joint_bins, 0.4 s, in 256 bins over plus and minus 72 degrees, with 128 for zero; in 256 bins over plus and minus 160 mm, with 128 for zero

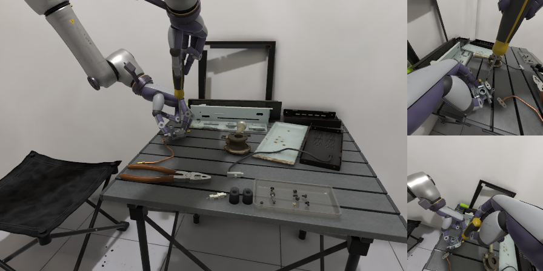R joints -15 66 99 -4 -21 -6, 588 15 197, 1 27 -96, 92 38 12, 14, tips 12 36 136, 24 69 138, 6 65 137, -11 28 71. L joints 17 95 62 -112 -35 83, 602 62 23, -30 -55 -78, -88 48 0, 31, tips 16 -29 136, 24 -73 137, 5 -79 137, -11 -28 70. Camera 145 -487 320, 66 63 -40, 69 -72 -1

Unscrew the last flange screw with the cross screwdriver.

119 131 121 202 114 102 0 128 128 128 128 128 128 128 128 128 128 128 128 128 128 128 128 128 128 37 129 128 128 128 129 128 128 128 128 128 128 128
